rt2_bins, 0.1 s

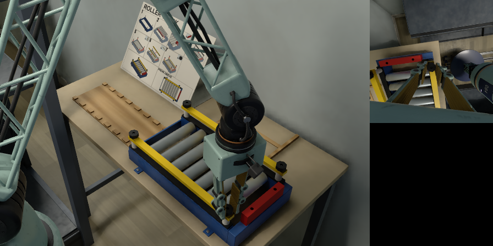R 492 -285 135, 0 0 -100, -96 28 0, 28. Camera -42 -694 990, 52 55 -65, 73 -68 0

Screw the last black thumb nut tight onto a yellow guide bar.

0 128 128 128 128 128 128 192
